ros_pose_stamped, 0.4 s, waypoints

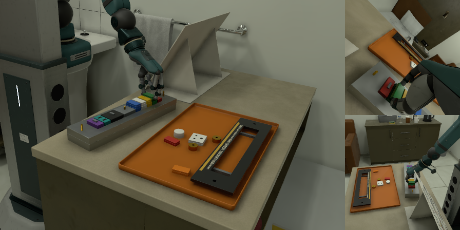R -60 -487 68, -7 1 -100, -16 -99 1, 21, tips 15 23 124, 15 72 125, 7 45 63. Base. Camera -936 -997 475, 81 39 -43, 46 -88 6
pose: {position: {x: -0.0598, y: -0.4873, z: 0.0684}, orientation: {x: -0.996, y: 0.083, z: 0.037, w: 0.000}}
gripper: {position: 0.0207}
thumb: {thumb_x: 0.0151, thumb_y: 0.0227, thumb_z: 0.1240}
index: {index_x: 0.0147, index_y: 0.0723, index_z: 0.1252}
middle: {middle_x: 0.0066, middle_y: 0.0445, middle_z: 0.0630}
base: {forward: 0.0000, left: 0.0000, turn_left: 0.000}

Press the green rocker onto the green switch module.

pose: {position: {x: -0.0601, y: -0.4886, z: 0.0654}, orientation: {x: -0.996, y: 0.083, z: 0.037, w: 0.000}}
gripper: {position: 0.0054}
thumb: {thumb_x: 0.0174, thumb_y: 0.0462, thumb_z: 0.1173}
index: {index_x: 0.0181, index_y: 0.0483, index_z: 0.1182}
base: {forward: 0.0001, left: 0.0000, turn_left: 0.000}
